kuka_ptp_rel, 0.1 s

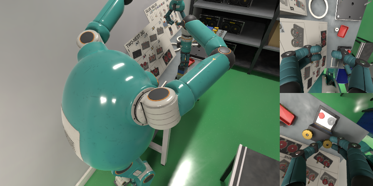R joints 102 21 -71 71 92 -92 -161, 477 71 986, -1 1 -100, -60 -80 0, 19, tips 0 -18 145, 12 17 146, -12 20 146. L joints 118 54 -100 56 -62 93 -45, 587 263 1110, -2 0 -100, 37 -93 0, 22, tips 0 20 129, 12 -19 130, -12 -19 130. Torso joints 475. Base. Camera -222 -502 1619, 40 59 -70, 80 -60 -4

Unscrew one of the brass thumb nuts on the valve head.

R: PTP_REL {A1 0.83, A2 0.09, A3 -0.84, A4 -0.30, A5 0.95, A6 0.32, A7 11.31}
R: GRIP(24.3)
R: SET_thumb({thumb_x 0.0, thumb_y -1.6, thumb_z 0.1})
R: SET_index({index_x 0.0, index_y 1.6, index_z 0.1})
R: SET_middle({middle_x 0.0, middle_y 1.5, middle_z 0.2})
L: PTP_REL {A1 -0.05, A2 -0.01, A3 0.00, A4 -0.04, A5 0.00, A6 -0.01, A7 -0.04}
L: GRIP(22.4)
